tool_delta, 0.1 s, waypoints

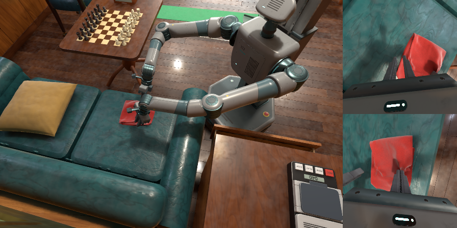R -254 1119 725, -28 90 -34, 22 40 89, 2. L -267 1088 554, -37 93 0, -44 -18 88, 21. Camera 1604, -4 87 49, 100 5 0

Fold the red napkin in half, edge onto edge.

R499501498506498501498 L498506503501501500500
